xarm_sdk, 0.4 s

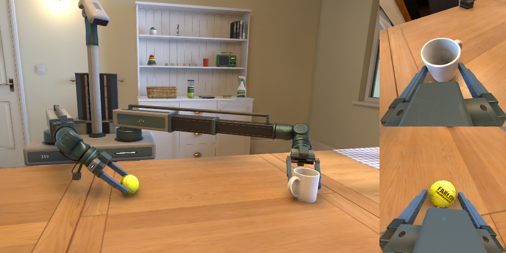R 547 168 34, 17 77 -61, 98 -22 0, 80. L 676 762 47, 73 -39 -56, -47 -88 0, 80. Camera 1405 195 411, -96 21 -20, 21 98 2
right.set_servo_cartesian([547.4, 168.5, 34.5, -179.6, -52.1, 77.3])
right.set_gripper_position(850)
left.set_servo_cartesian([675.6, 761.8, 47.1, 179.5, -56.2, -27.4])
left.set_gripper_position(850)

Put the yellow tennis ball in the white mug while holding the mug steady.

right.set_servo_cartesian([547.3, 169.1, 34.0, -179.7, -51.9, 77.3])
right.set_gripper_position(425)
left.set_servo_cartesian([676.9, 761.0, 46.7, 179.4, -56.1, -27.3])
left.set_gripper_position(425)
